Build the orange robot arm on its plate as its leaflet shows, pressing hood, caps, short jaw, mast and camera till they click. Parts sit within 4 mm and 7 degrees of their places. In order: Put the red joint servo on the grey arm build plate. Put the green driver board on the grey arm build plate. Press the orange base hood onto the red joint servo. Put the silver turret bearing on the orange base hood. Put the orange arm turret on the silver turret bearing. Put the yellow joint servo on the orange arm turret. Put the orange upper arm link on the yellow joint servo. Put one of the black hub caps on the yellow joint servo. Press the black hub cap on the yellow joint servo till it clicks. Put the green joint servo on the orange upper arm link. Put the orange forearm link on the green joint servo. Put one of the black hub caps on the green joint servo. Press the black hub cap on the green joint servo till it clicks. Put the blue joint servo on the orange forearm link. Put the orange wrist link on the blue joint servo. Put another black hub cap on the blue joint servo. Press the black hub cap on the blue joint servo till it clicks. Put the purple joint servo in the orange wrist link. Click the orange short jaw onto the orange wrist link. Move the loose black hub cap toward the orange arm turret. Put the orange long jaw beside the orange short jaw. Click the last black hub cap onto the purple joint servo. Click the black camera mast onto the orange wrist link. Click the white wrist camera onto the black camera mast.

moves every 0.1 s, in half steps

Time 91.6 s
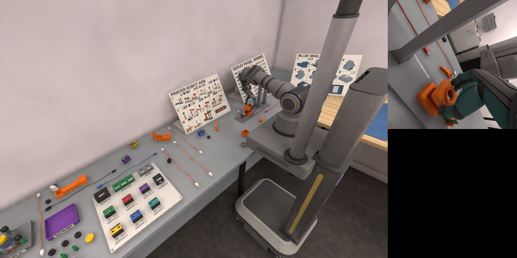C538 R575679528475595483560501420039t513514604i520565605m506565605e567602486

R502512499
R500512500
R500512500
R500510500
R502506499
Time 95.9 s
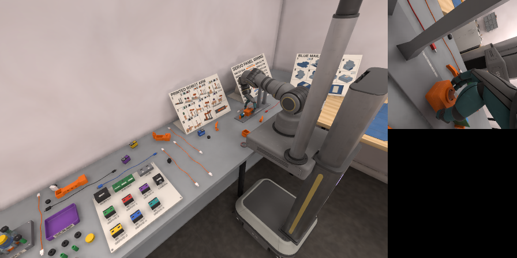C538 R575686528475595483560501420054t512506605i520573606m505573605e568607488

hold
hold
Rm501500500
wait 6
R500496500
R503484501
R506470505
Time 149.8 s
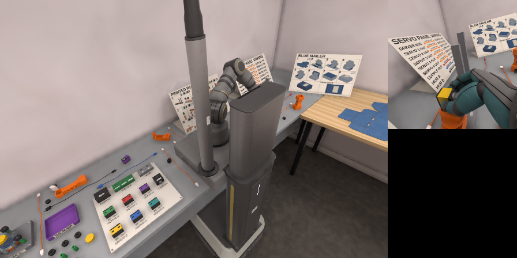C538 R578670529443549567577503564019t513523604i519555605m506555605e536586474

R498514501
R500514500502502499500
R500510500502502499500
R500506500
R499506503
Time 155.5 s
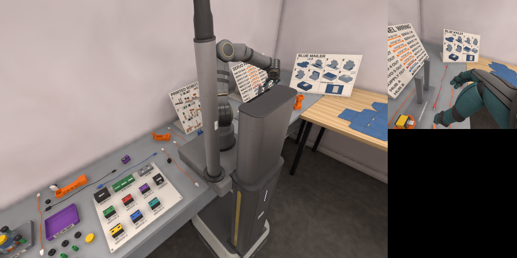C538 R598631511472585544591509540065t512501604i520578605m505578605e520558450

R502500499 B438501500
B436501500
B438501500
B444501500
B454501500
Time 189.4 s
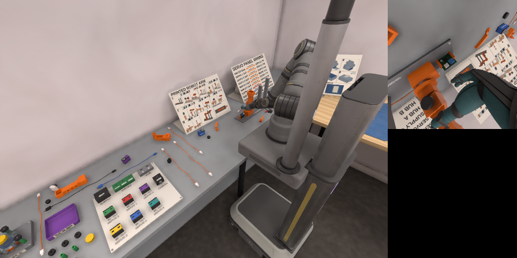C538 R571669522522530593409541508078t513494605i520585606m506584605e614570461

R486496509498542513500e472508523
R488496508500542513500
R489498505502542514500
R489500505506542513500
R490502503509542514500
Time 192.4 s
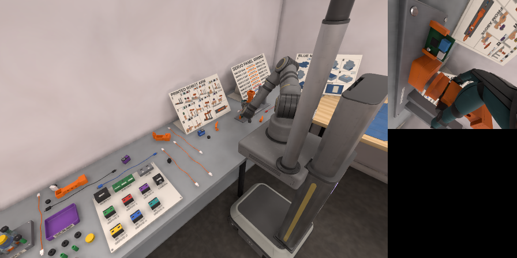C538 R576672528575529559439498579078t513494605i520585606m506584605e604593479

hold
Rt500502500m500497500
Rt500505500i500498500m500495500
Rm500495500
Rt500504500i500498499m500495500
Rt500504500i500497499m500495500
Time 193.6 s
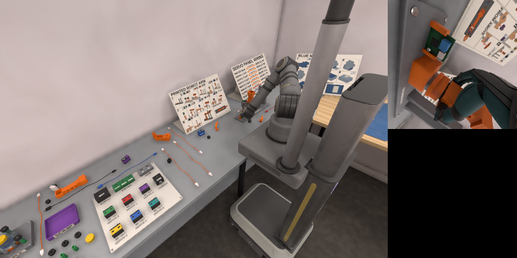C538 R576672528575529559439498579058t513503605i520574605m506573605e604593479

Ri500495500
Rt500502500i500499500m500498500
Rt500509500i500498500m500496499
Rt500515500i500495500m500493499
Rt500518499i500492500m500492499
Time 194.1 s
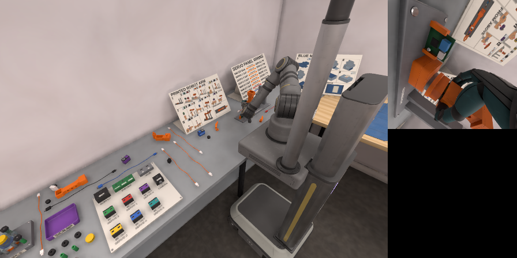C538 R576672528575529559439498579055t513505605i520572605m506572605e604593479

Rt501516499
Rt501517499i499490500m499491499
hold
hold
Rm500491499
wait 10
Rt502517499
hold
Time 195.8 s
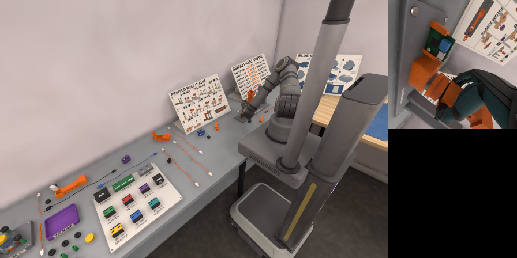C538 R576672528575529559439498579054t513505605i520572606m505572605e604593479

hold
Rt501517499
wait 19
Rt501514499i500493499m500493499
Rt500505500i500497500m500497500
Rt500499500i500501500m500501500
Rt500499500
Rt500499500i500502500m500502500
Rt500498500i500502500m500502500
Rt500495500i500506500m500506500
Rt500491500i500510500m500511500
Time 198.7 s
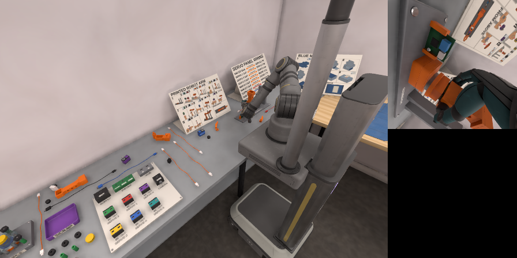C538 R576672528575529559439498579065t513500605i520577606m506577605e604593479

Rt500493500i500509500m500509500
hold
R497498499
R486496490e501504502
R475492480
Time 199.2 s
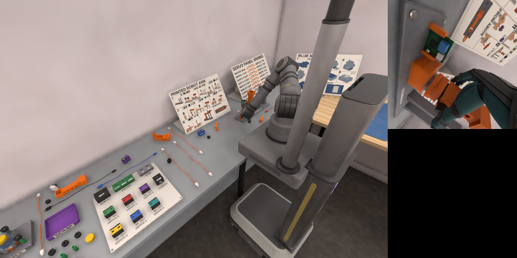C538 R575672527575529559438498579078t513494605i520585606m506584605e603594479

R466488473
R466486473
R477490480
R489494491
hold
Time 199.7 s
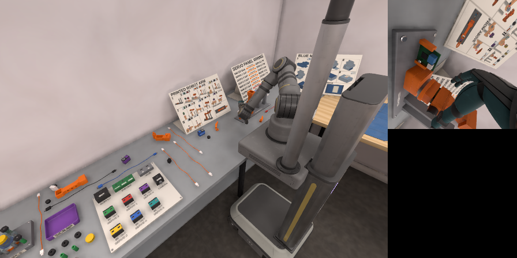C538 R570670523575529559439498579078t513494605i520585606m506584605e601594480

hold
R500500500
R500498500498498501500t500502500i500499500m500498500
R500490500493494511500t500507500i500493500m500492500
R498478501484486522500t500511500i500489500m500488500e547452469
R497470499478482532500t500510500i500490500m500488500e565436453
R496468495475482533500t500508500i500492500m500495500
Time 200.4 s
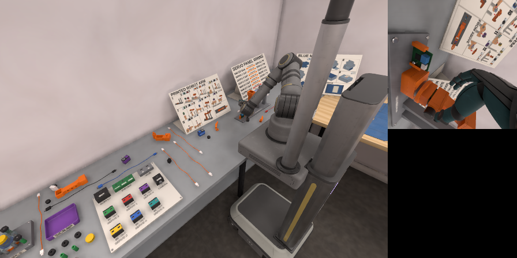C538 R569667523567541561434497575057t513504605i520574606m506573605e607587476

R495468491473484534500t500503500i500497500m500496500
R496470489472484532500t500499500i500502500m500499500
R498470486470486532500t500503500i500500499m500496500e549436422
R498468486470488532500t500499500m500499500e544444417
R498468486468490533500t500501500i500501500m500499500
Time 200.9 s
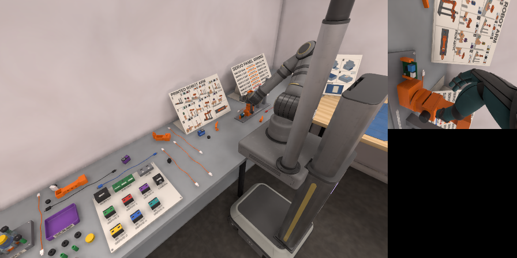C538 R568661520546569556426495568050t513508605i520571605m506569605e618572460

R500470485468492533500t500508499i500497500m500497499
R503472482468494533500t500499500i500499501m500501500
R505472482466496532500t500504500i500495500m500498500
R507474481466496532500t500498500i500499500m500502500
R509476481466498532500
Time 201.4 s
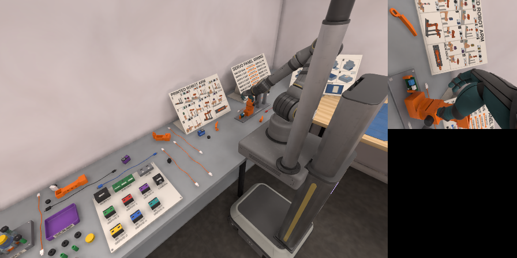C538 R568655515524590537425493566045t513511605i520568606m506568605e621562442

R512480479466500532500i500501500
R514482477466502532500i500501500
R516484476466504532500
R520486475466506532500
R523490472466506532500
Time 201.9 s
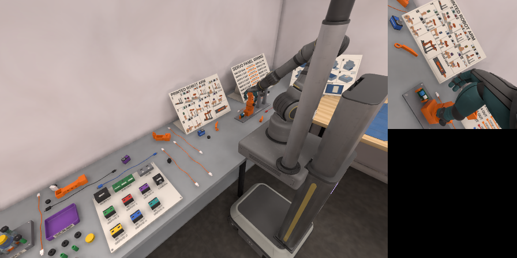C538 R570652509501599512428492569048t513509605i520570605m506570605e617556433

R527492471468508531500e487488485
R528496470468508533500e495494491
R528498470468510533500e503500495
R530502470468510533500e515508500
R532508469470512530500
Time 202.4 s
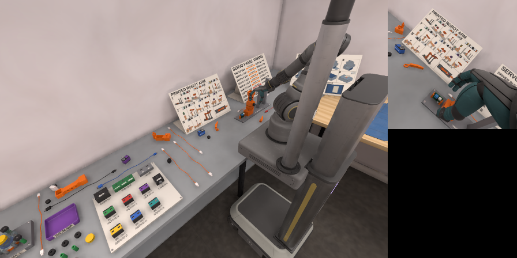C538 R575651502478597490434492575048t513509605i520570605m506570605e616555431

R536514468470512530500
R536520466470514532500
R537524463471514534500
R537530463473516534500
R537536463473516534500
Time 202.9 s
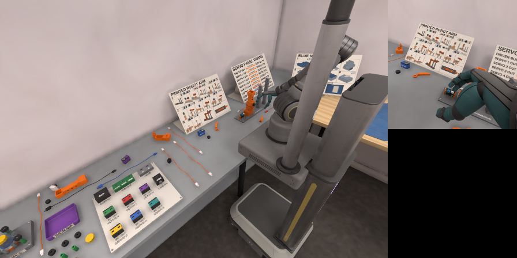C538 R583655492449582472446495584048t513509605i520570605m506570605e626561431

R537542465475516533500
R535548464475516533500
R535554464477516532500
R531564465477518534500
R527572466477518534500
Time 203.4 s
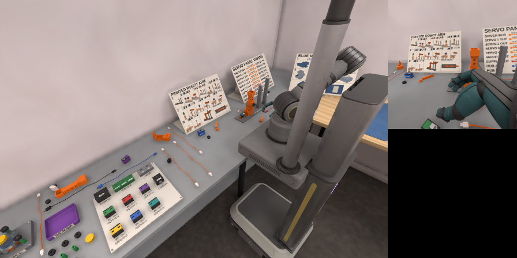C538 R590665484428561467457498590048t513509605i520570605m506570605e639575431

R520576469479520534500
R514576471481518533500
R503566476485516528500
R492552481488512523500
R489530491493508513500
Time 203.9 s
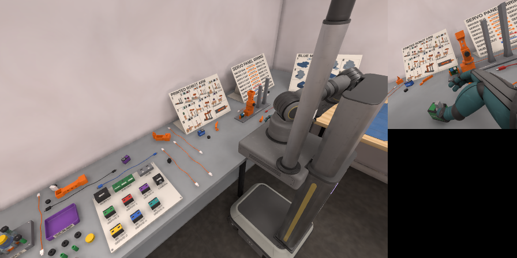C538 R593681477410534472471502596048t513509605i520570605m506570605e648596430

hold
R498502501
hold
hold
R482520497
R467538494500498500500
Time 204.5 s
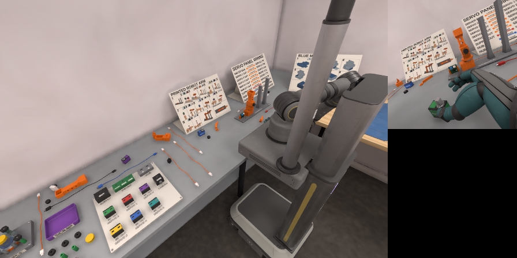C538 R592683477409531473472502596048t513509605i520570605m506570605e649599430

R462544491
R469536493
R477526494
R482520495
hold
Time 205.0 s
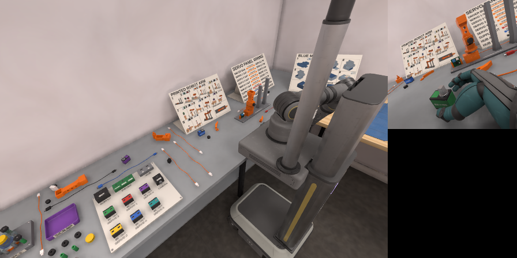C538 R585691475409531472471502596048t513509605i520570605m506570605e650607431

hold
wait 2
Rt500505500i500495500m500495500
hold
Rt500505500i500495500m500495500
Rt500504500i500495500m500495500
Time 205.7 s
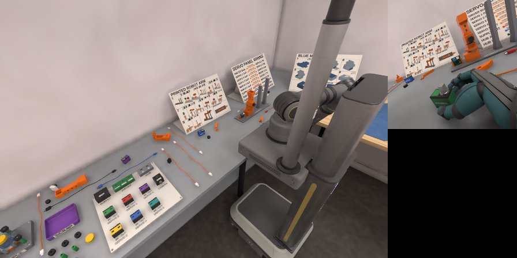C538 R585692474409531472471502596039t513513605i520565605m506565605e650607431

Rt500504500i500495500m500495500
Rt500504500i500494500m500495500
Rt500504500i500494500m500495500
Rt500505500i500494500m500495500
Rt500505500i500494500m500495500
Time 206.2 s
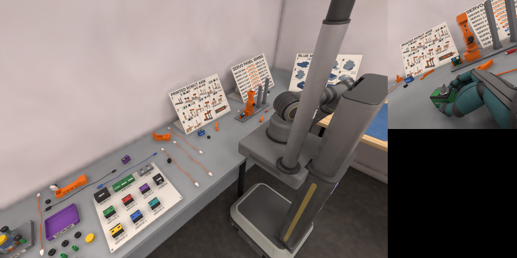C538 R585692474409531472471502596025t513519605i520557606m505558605e650607431

Rt499505500i500494500m500495500
Rt499500500i500499500m500495500
Rt500505499i500497499m500499500
Rt501514497i499493498m500496498
Rt502521493i499490496m499493496
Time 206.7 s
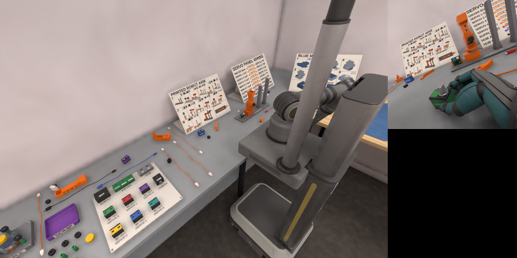C538 R585692474409531472471502596021t513521605i520554606m506554605e650607431

Rt502522493i498489496m499491496
Rt502522493i498488496m499490496
hold
hold
R498488501
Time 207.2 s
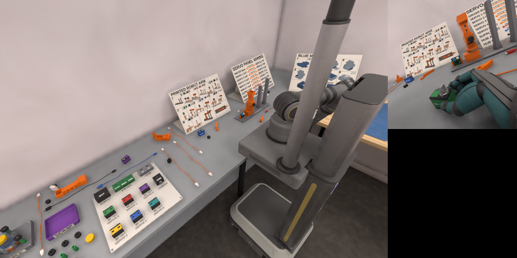C538 R585692474409531472471502596019t513522605i520554605m505554605e650607431

R499474503500498500500
R499458511511490496500
R500450521523480493500
R502444533531474491500
R502442541532474490500
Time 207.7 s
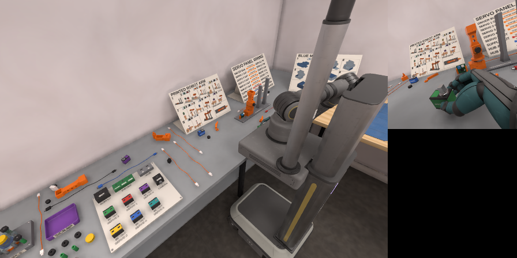C538 R585685477412536468464495593019t513522605i520554605m505554605e649600433

R502442547533474492500
R500442548533474492500
R500444548533472492500
R500444546532472490500
R498444547532474490500
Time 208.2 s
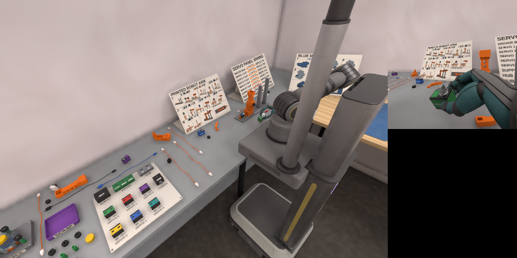C538 R586671488425554462442474578019t513522605i520554605m505554605e645592438

R497442545532474490500
R497444543532474490500
R496446541532472490500
R495448537532472490500
R493450538532474490500
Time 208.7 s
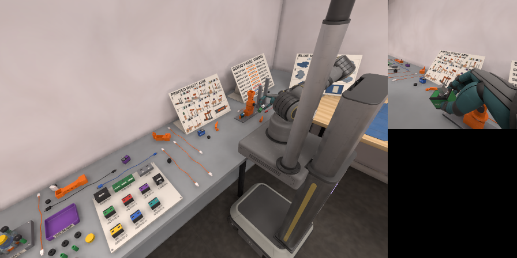C538 R586658497438569463425463555019t513522605i520554605m505554605e641585443

R492450536532474490500
R490450535531474491500
R490452535532472490500
R487456533532472490500
R485458534532472490500
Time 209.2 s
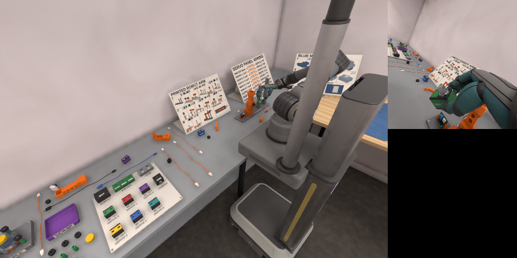C538 R584648505452583471413459527019t513522605i520554605m505554605e636580447

R485462532531474491500
R487464531531474491500
R487466531532474490500
R487470531532472488500
R485472532532472488500
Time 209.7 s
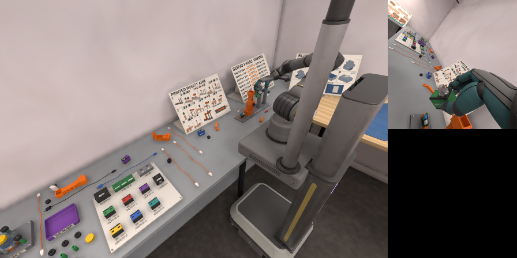C538 R582640513464592484407463498019t513522605i520554605m505554605e632577451

R487476531532472488500
R487478531532472490500
R487484531532472488500
R485486532530472489500
R485490532530472489500
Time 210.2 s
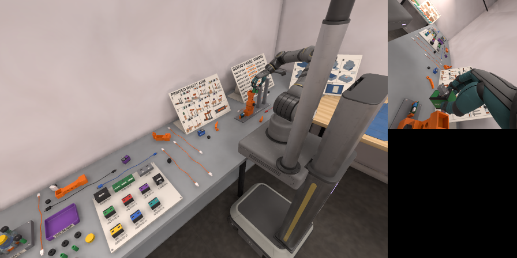C538 R579636519474596499407474472019t513522605i520554605m505554605e627576456

R487494531531472491500
R489502531532472490500
R489506531532472488500
R489512526532472488500
R494516521530474489500
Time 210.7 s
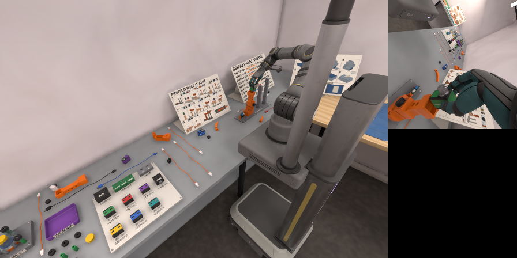C538 R576636527481596519416494446019t513522605i520554605m505554605e623577460

R497514511521482493500
R497506505510490497500
hold
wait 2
R500500500
R500502500
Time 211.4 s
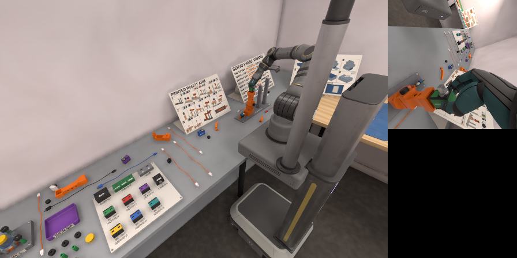C538 R576638529481595526421502439019t513522605i520554605m505554605e623577461

R498504501497502499500
R496506501
R496506501497502499500
hold
R498502501
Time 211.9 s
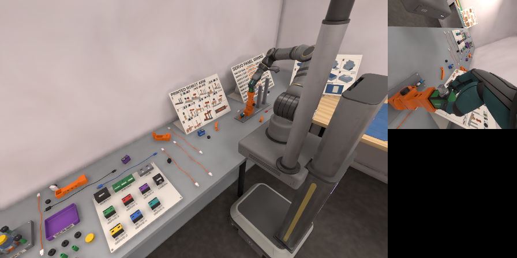C538 R576639529482595525420501439019t513522605i520554605m505554605e622578461

R498502501e506508500
R498504501e506508500
R500504500
R498504501
R498506501
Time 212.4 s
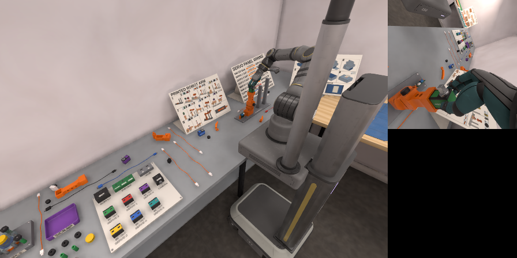C538 R576640529482595525420501439019t513522605i520554605m505554605e623579461

R498506501
R500508500
R497510499500502500500
R498512501
R498512501498504501500
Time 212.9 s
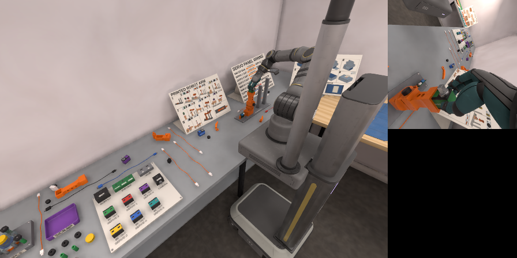C538 R575642529483595525420501440019t513522605i520554605m505554605e623579462

R499512503
R498510501
R498508501
R500506500
hold
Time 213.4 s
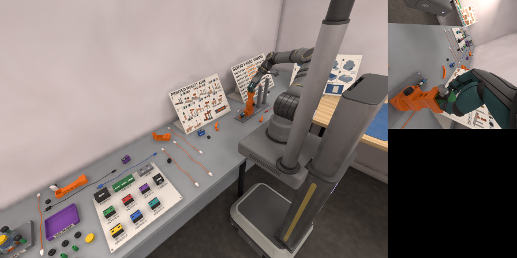C538 R575644529483595524419500441019t513522605i520553605m505554605e624580462

hold
Rt502517495i499491497m500493497
Rt501506499i500497499m500498499
Rt500499500i500501500m500501500
Rt500499500i500501500m500501500
Rt500498500i500502500m500502500
Rt500498500i500502500m500502500
Rt500495500i500507500m500506500
Rt500494500i500508500m500508500
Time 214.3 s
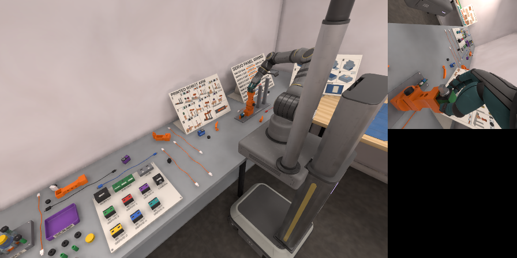C538 R575645529483595524419500441027t512518605i520558606m505558605e624580462

Rt500496500
hold
hold
hold
R500496500
R501484497
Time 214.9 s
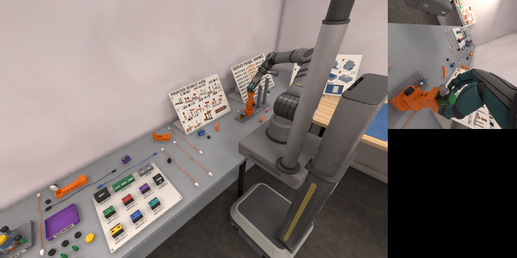C538 R575644529483595524419500441038t512514605i520564606m505564605e624580462

R503470495
R504460492
R504458492
R503470495
hold
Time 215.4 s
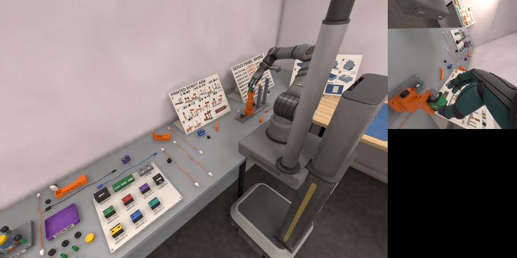C538 R577637528483595525419500441038t512514605i520564606m505564605e623577460

hold
hold
R462496487494508500500t500498500i500502500m500502500
R427492472487516498500t500493500i500507500m500507500
R400498460484522496500
R397510459484522496500
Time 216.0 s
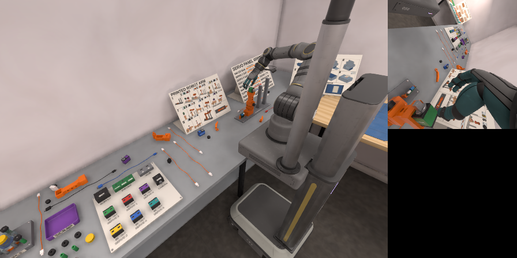C538 R566636524486597520415498448048t512509605i520569606m505570605e621573459

R398522456485524498500
R400528454484524501500
R403532450484528501500
R406534447484528501500
R409538444484530501500
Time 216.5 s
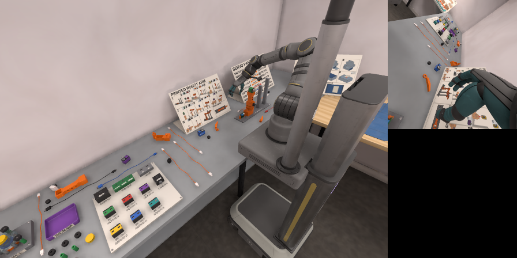C538 R544643513489599510406493466051t512507605i520571606m505571605e614569459

R412538439484532501500
R414538432482534503500
R418538425482534503500
R423538421485534505500
R425536419485534505500
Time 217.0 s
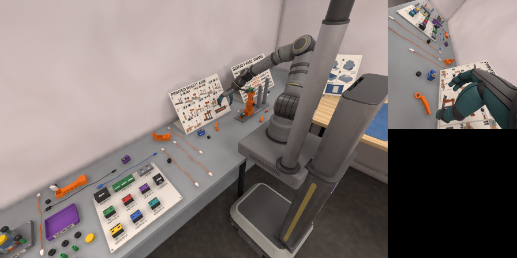C538 R525652497489599499401489493051t512507605i520571606m505571605e609566460

R427532420487534506500
R431528427487530506500
R453520450491520505500
hold
hold
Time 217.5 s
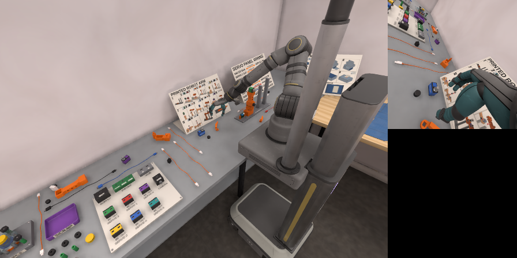C538 R512657483485599493402486514051t512507605i520571606m505571605e604567463

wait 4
R501498502
hold
hold
R499500503
hold
hold
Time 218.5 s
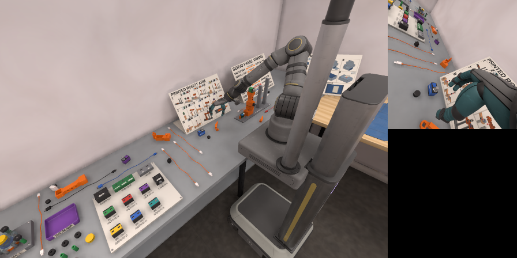C538 R512657484485599493402486513051t512507605i520571606m505571605e604567463

B500502500
B500507500
B500515500
B500524500
B501533500
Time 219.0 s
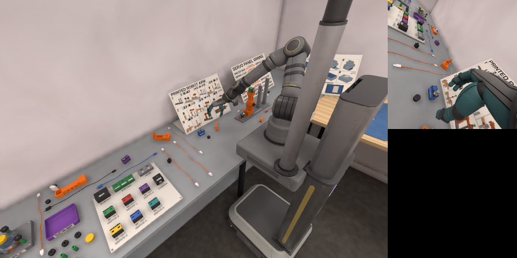C538 R508657481485599493402486513051t512507605i520571606m505571605e600567460

B501540500
B501547500
B500554500
B500560499
B501565499
